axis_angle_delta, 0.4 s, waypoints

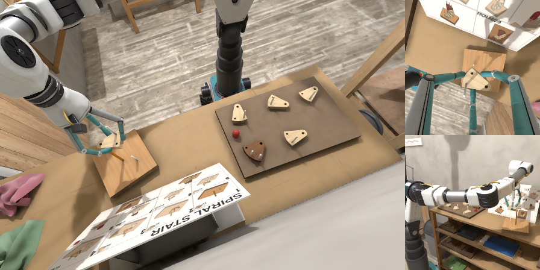R 568 -487 162, 4 7 -100, 6 -100 -7, 42, tips 0 -26 198, 23 15 199, -24 16 199. Base. Camera 828 -222 621, -44 -2 -90, 16 98 -10

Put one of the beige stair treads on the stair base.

position: 0.7 0.0 -0.6; rotation: -0.37 -0.93 -0.08 0.3; gripper: 2.7; thumb: 0.0 0.9 -0.2; index: -2.3 -0.8 -0.7; middle: 2.4 -0.8 -0.7
base: 0.0 0.0 0.0
